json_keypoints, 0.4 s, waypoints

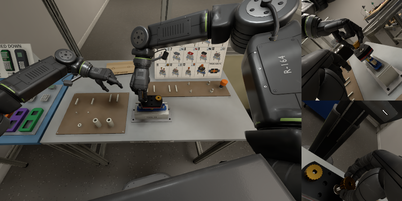R 430 -60 155, 0 1 -100, -93 38 0, 18, tips 13 24 104, 21 55 105, 6 55 106, -8 34 49, -17 32 45. L 518 61 133, -15 -40 -90, 32 84 -43, 46, tips 12 1 103, 13 -79 103, 5 -36 62, -8 -33 55, -18 -32 50. Base. Head -13 53. Camera 127 -16 535, 58 -14 -80, -23 -97 0
{"right": {"points": [429.4, -61.2, 275.4, 447.6, -67.7, 155.5, 412.0, -53.2, 155.4], "thumb": [13.3, 24.2, 104.4], "index": [20.9, 55.1, 105.5], "middle": [5.8, 55.4, 105.6], "ring": [-7.8, 33.6, 48.9], "little": [-17.0, 32.2, 45.1]}, "left": {"points": [536.2, 109.5, 241.4, 528.4, 89.1, 119.0, 507.3, 33.6, 147.2], "thumb": [12.2, 0.5, 102.7], "index": [13.0, -79.5, 103.3], "middle": [5.5, -36.1, 61.9], "ring": [-8.4, -33.3, 55.0], "little": [-18.0, -32.4, 49.7]}, "base": [0.0, 0.0, 0.000], "head": [-0.228, 0.931]}

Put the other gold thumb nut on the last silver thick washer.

{"right": {"points": [430.0, -62.9, 272.4, 441.5, -66.7, 152.4, 419.4, -57.7, 152.4], "thumb": [15.0, 45.2, 97.6], "index": [18.9, 44.5, 102.4], "middle": [5.2, 44.3, 101.4], "ring": [-7.9, 33.7, 48.5], "little": [-16.5, 32.1, 45.4]}, "left": {"points": [536.1, 109.7, 241.5, 528.3, 89.3, 119.0, 507.3, 33.9, 147.2], "thumb": [12.8, -0.2, 103.2], "index": [13.1, -78.9, 103.3], "middle": [5.5, -36.2, 62.0], "ring": [-8.4, -33.4, 54.4], "little": [-17.7, -32.3, 49.7]}, "base": [0.2, 0.2, 0.001], "head": [-0.227, 0.930]}
